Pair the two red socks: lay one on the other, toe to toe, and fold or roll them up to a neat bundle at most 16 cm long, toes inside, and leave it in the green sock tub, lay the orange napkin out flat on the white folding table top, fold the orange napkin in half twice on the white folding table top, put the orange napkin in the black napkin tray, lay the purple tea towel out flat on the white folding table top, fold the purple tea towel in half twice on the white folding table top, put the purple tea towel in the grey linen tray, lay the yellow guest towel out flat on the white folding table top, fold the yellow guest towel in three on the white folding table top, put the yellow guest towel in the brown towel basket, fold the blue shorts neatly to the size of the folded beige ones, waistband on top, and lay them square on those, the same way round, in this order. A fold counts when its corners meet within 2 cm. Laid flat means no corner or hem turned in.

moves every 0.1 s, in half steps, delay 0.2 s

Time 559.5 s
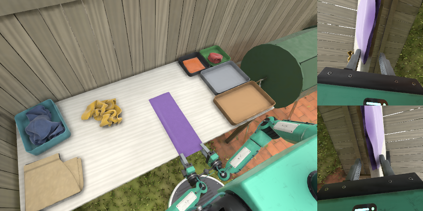C559 R570775337450519585492402517046e655713341 L537775320463519591509598483046e492721220

R502484494 L504482496508500504500
R504488494502500502492 L504484494504500502493
R502488494 L502486494500500500500
R502488496502500500493 L500488496500500500492
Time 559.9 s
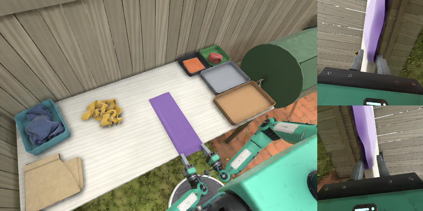C559 R571771336450510586496400509033e656714339 L537771320463509592504600492033e493721221

R500488498 L500490498
R502492498500500500491e512502496 L500492498500500500491
R502498500e512504492 L502498496
R502504498500500500495 L502504496500500500495
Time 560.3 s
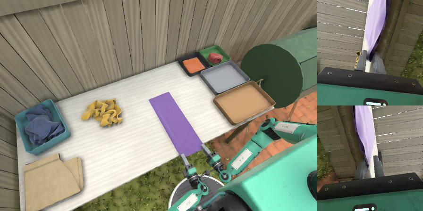C559 R571769336450509586496400508018e656713340 L537769320463509592504600492018e492721220

R500506498 L502506498
R500508498 L500506498
R502504498
R502498496 L502500498
